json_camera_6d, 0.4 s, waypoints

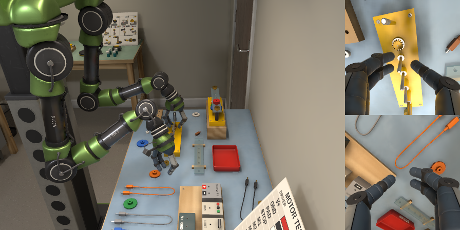R -25 197 1107, 6 86 51, -72 -32 62, 24, tips 0 -21 146, 12 20 146, -12 20 146. L 11 46 1460, 0 84 54, 94 18 -28, 27, tips 0 23 145, 12 -22 147, -12 -22 147. Base. Camera 851, -5 -86 -51
{"right": {"position": [-0.025, 0.197, 1.107], "rotation": [-0.695, 0.397, -0.599, -0.716, -0.319, 0.621], "gripper": 0.024, "thumb": [0.000, -0.021, 0.146], "index": [0.012, 0.020, 0.146], "middle": [-0.012, 0.020, 0.146]}, "left": {"position": [0.011, 0.046, 1.460], "rotation": [0.333, -0.512, 0.792, 0.943, 0.177, -0.282], "gripper": 0.027, "thumb": [0.000, 0.023, 0.145], "index": [0.012, -0.022, 0.147], "middle": [-0.012, -0.022, 0.147]}, "base": [0.000, 0.000, 0.000]}

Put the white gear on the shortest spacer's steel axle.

{"right": {"position": [-0.025, 0.197, 1.107], "rotation": [-0.695, 0.397, -0.599, -0.716, -0.319, 0.621], "gripper": 0.024, "thumb": [0.000, -0.021, 0.145], "index": [0.012, 0.021, 0.146], "middle": [-0.012, 0.020, 0.146]}, "left": {"position": [0.011, 0.015, 1.442], "rotation": [0.333, -0.512, 0.792, 0.943, 0.177, -0.282], "gripper": 0.028, "thumb": [0.000, 0.023, 0.145], "index": [0.012, -0.022, 0.147], "middle": [-0.012, -0.022, 0.146]}, "base": [0.000, 0.000, 0.000]}
